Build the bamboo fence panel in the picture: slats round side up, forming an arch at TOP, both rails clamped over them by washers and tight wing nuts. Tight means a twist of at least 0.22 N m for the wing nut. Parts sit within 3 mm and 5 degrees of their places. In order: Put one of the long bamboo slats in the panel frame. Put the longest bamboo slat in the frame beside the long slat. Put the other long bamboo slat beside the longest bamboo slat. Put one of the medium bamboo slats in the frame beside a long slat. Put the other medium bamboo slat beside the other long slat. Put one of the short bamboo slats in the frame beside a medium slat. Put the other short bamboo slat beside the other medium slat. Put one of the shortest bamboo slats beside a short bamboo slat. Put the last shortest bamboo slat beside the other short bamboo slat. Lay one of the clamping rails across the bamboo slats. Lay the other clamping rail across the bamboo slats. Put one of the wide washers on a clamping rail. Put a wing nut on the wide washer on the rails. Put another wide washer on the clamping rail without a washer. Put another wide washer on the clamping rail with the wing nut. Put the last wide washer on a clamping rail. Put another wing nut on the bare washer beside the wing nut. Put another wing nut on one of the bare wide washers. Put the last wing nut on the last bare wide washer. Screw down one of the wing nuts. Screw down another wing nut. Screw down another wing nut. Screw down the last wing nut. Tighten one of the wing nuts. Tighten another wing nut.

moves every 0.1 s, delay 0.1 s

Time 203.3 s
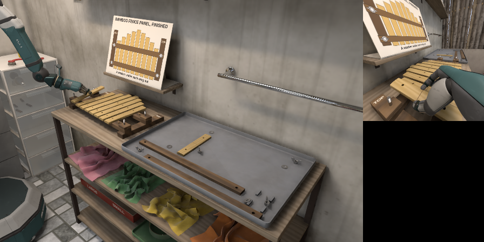C527 R372642608543569557585490448020t515522624i515569625m506545563e289529585

R499499500503502500500
R499499500505503500500
R499501499504502499500
R500504500
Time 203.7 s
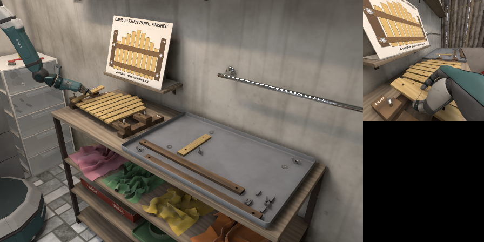C527 R372641608544568559584492446020t516522625i515569625m506545563e289529585

R500505500
R501505501
R501505500
R501505500
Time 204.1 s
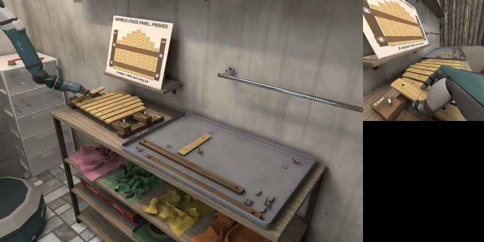C527 R372643608546566560583492445020t516522625i515569625m506545563e290531585

R501505500
R501505501
hold
R501501499
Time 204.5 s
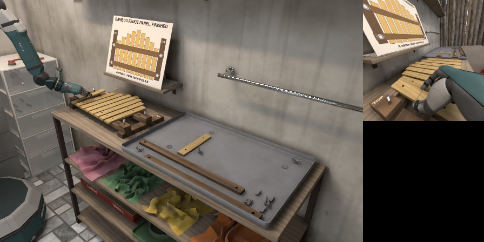C527 R372645608545566560583492445020t516522625i515569625m506545563e292533586

R501500499
R500501500
R499501501
R499501501501500500500
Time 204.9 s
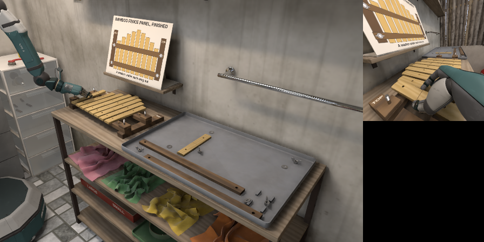C527 R372646608546566560583492445020t516522625i515569625m506545563e292533586

R499501501
hold
R501501500
R501501499
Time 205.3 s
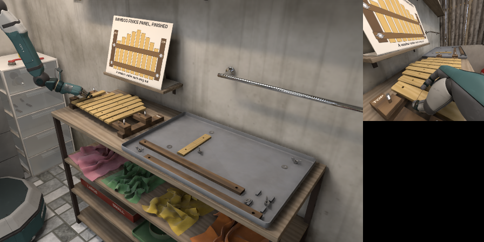C527 R372646609546566560583493445020t516522625i515569625m506545563e292534586

R501501499
hold
Rt501512498i501490498
Rt501514497i501489497
Rt501516496i501487496
R500501499t501518496i502485496
Rt501514497i502488497
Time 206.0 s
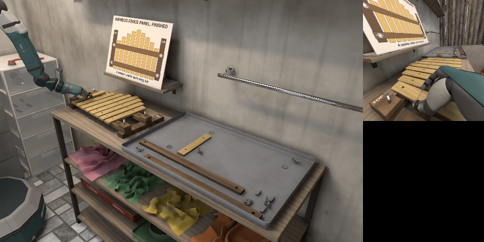C527 R372646608546566560583493445020t516522625i515568625m506545563e293534586

Rt500504499i500496499
Rt500499500i500501500
Rt500497500i500504500
Rt500495500i500506500
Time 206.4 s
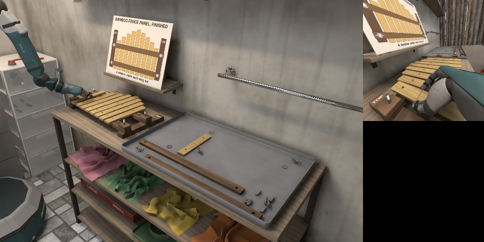C527 R372646608546566560583492445022t516520625i516568625m506545563e293534586

hold
R500499500t500498500
R501497500i499506501
R500493500i498506501
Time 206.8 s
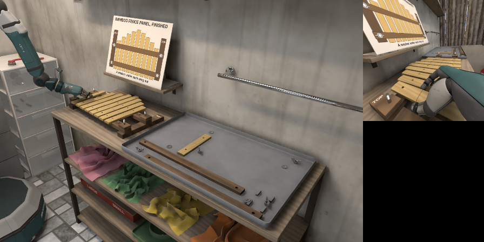C527 R372646608546566560583493445027t515516625i516571625m506545563e293534586

R498486500500500500500i498506501
R494479499i499503500m500499502
R491474498t500501500i501500500m500499506
R490473498i501498500
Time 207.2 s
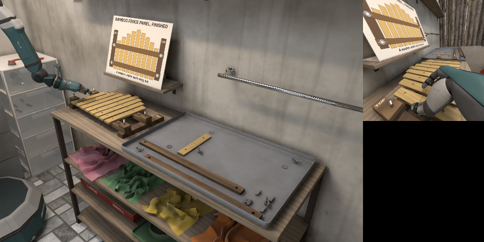C527 R371640608546566560583493445029t515517625i514577626m506544564e289529585

R491478498t500501500m500500506
R494486499i500499500m500500506
R497493500
Rm500500503
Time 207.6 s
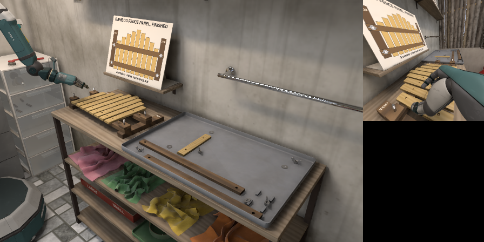C527 R368632607546566560583493444027t515518625i515575626m506544571e282522584

hold
Rm500500501
R501500499
B500500496
B500500487
B500500475
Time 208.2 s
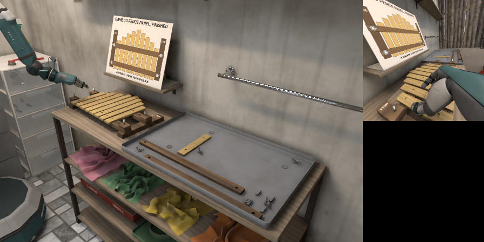C527 R367631607546566560583493444027t515518625i515575626m506544574e281522583

R500500499 B500500464
R500500499500500500500 B500500454
R500500499 B500500446
R500500499 B500500438
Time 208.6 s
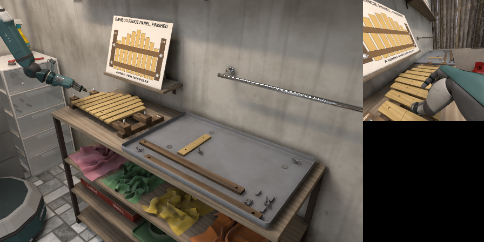C527 R370631592551566555577493437027t515518625i515575626m506544574e282522577

B500500432
B500500426
B500500421
R500500499 B500500418
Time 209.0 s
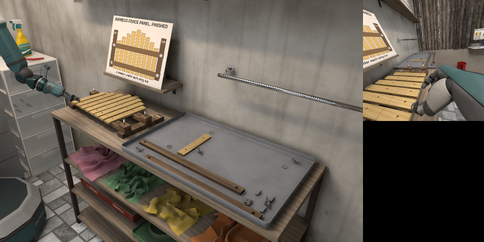C527 R371631561561566544564492423027t515518625i515575626m506544574e282522563

B500500415
B500500414
B500500415
B500500417
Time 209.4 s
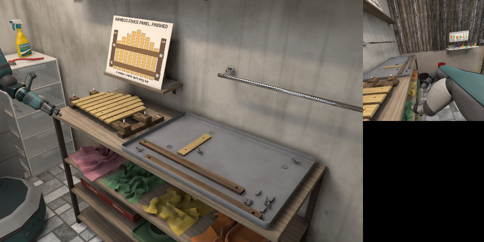C527 R365631523570566528543493410027t515518625i515575626m506544574e278522547

B500500422
B500500426
B500500432
B500500439
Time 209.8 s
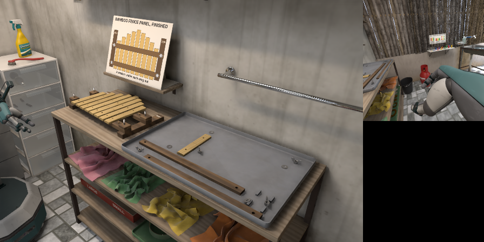C527 R350631490574566512522493403027t515518625i515575626m506544574e271522532

B500500447
R500500501 B500500456
B500500466
B500500476
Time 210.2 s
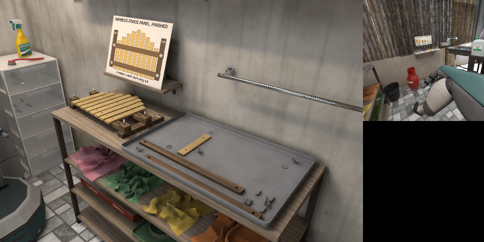C527 R336631469575566500506493400027t515518625i515575626m506544574e265522524

B500500486
R501500501 B502500495
B507500500
B515500501
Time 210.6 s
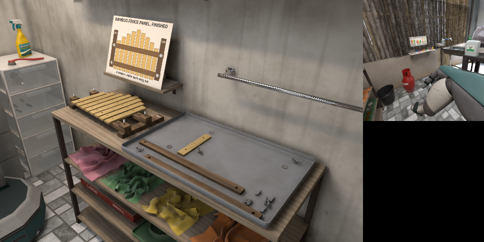C527 R331631464575566496502493400027t515518625i515575626m506544574e262522521

B525500500
B534500500
B542500500
R500500499 B549500500
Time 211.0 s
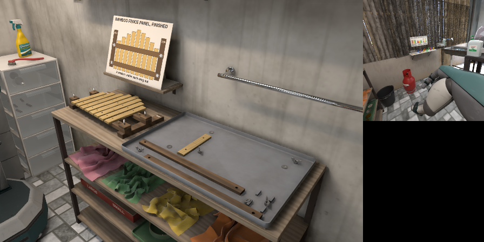C527 R336631459575566496502493400027t515518625i515575626m506544574e270522515

B556500499
B562500499
B566500499
B570500499
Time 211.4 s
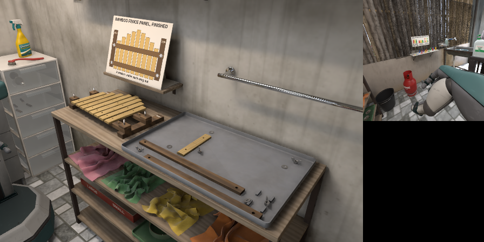C527 R355631443575566496501493400027t515518625i515575626m506544574e287522501

B573500499
B574500499
B574500499
B573500499
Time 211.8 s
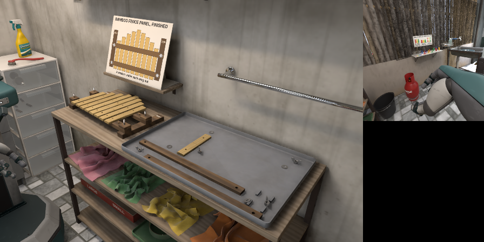C527 R375631427575566496501493400027t515518625i515575626m506544574e309522482

B571500499
B568500499
B563500500
B558500500
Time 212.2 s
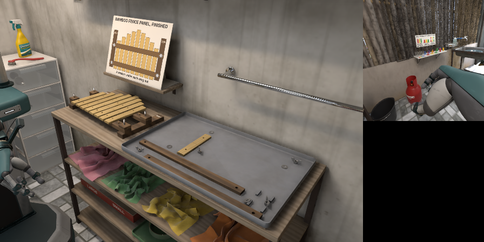C527 R397631407575566496501493400027t515518625i515575626m506544574e332522463

B552500500
B544500499
B536500499
R499499501 B528500499
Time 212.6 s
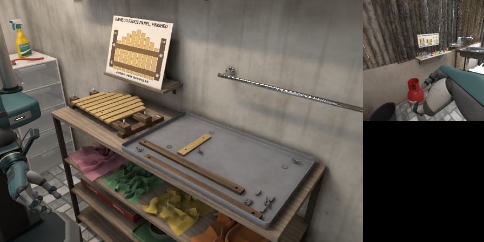C527 R415631392575566496501493400027t515518625i515575626m506544574e349522449

B519500500
B510500500
hold
hold
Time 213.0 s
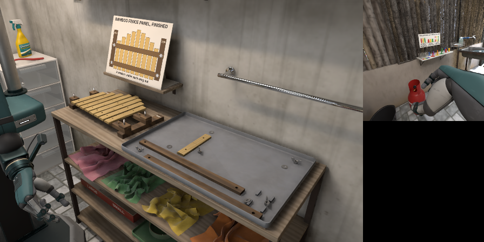C527 R424632385575566496501493400027t515518625i515575626m506544574e355522443

hold
hold
R513500507500497501500t500501500
R528500516500493501500
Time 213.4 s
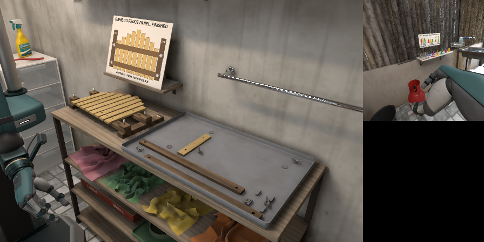C527 R423631385575566496501493400027t515518625i515575626m506544574e355522443

R540500529500490502500
R544500539500488503500
R545500546500486503500
R545501549500486504500
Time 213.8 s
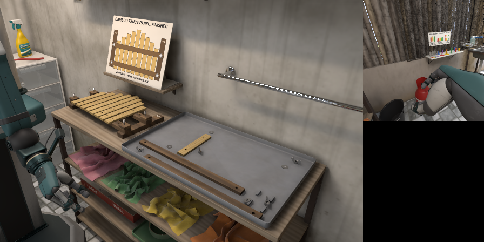C527 R437631396573568505514493401026t516518625i515575626m506544574e361522448

R544501550500486504500
R544501551500486503500
R543501552500487503500
R542502553500487503500
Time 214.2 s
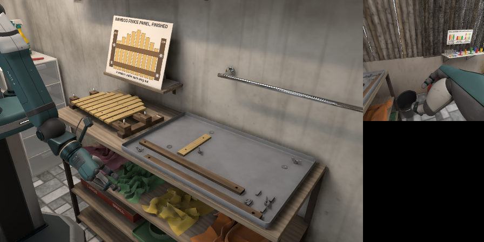C527 R455632417567572519533494406026t516518625i515575626m506544574e367524455

R542502553500487503500
R542502554499487503500
R541503554499487503500
R540504554499487503500
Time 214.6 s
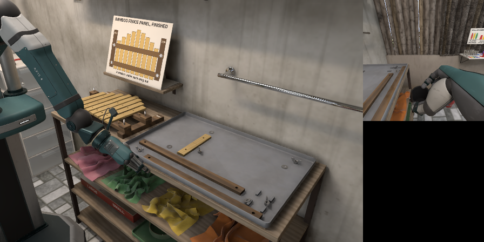C527 R471633438559575530550495414026t516518625i515575626m506544574e374527463

R539503554499488503500
R539504555499488503500
R538505555499489503500
R538506555499489503500
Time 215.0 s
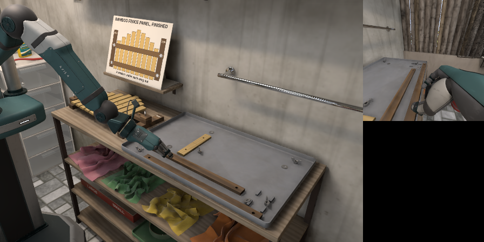C527 R487635460549578539565497424026t516518625i515575626m506544574e382532471

R537507555499489503500
R536508555498489503500
R534511556498490502500
R532513555499490502500
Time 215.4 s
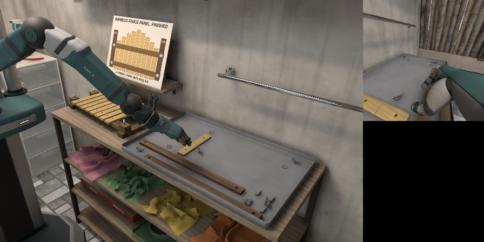C527 R500638480540581543575499434026t516518625i515575626m506544574e390542480

R525516549499492502500
R518517540499493501500
R508518528499495500500
R501516518500497500500
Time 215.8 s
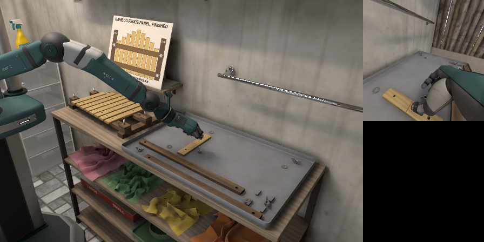C527 R511644502531583546583500444026t516518625i515575626m506544574e396555488

R499510508500499500500
hold
hold
hold
